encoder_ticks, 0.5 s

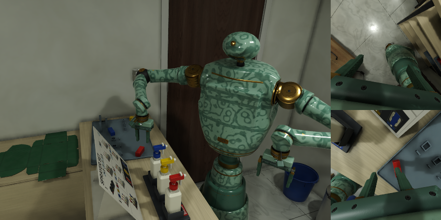R joints 63 79 -75 121 106 -96 55, 351 -369 984, 0 0 -100, 30 -96 0, 46. L joints 45 74 -60 143 103 -108 101, 270 282 991, 0 0 -100, 0 -100 0, 110. Torso joints 409. Base. Camera 1215 376 1694, -74 -52 -42, -58 82 1
2759,2942,1199,3430,3251,956,2674,46,2557,2890,1362,3680,3217,818,3194,110,409,0,0,2048

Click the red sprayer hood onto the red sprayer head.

2644,2999,1158,3370,3113,1165,2513,46,2557,2890,1362,3680,3217,817,3195,110,409,0,0,2048
